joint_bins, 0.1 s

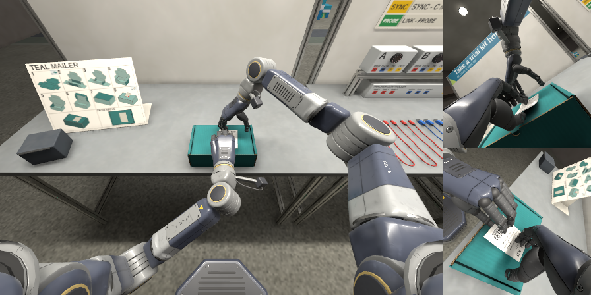R joints 15 87 -76 52 96 -85 -51, 583 -57 964, -1 -25 -97, 4 97 -25, 64, tips 15 8 125, 21 86 125, 4 87 125, -13 87 122, -27 89 109. L joints 1 16 -56 106 -60 -65 62, 513 -22 965, 77 0 -64, -64 0 -77, 21, tips 15 -26 124, 21 -62 125, 4 -63 125, -12 -63 121, -27 -65 109. Torso joints 543. Base. Head 0 49. Camera 112 -1 1401, 66 0 -75, 0 -100 0

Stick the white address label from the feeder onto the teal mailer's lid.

128 128 128 128 128 128 128 177 128 128 128 128 128 128 128 128 128 128 128 128 128 128 128 128 128 128 128 128 127 128 55 128 128 128 128 128 128 128 128 128 128 128 128 128 128 128 128 128 128 128 128 128
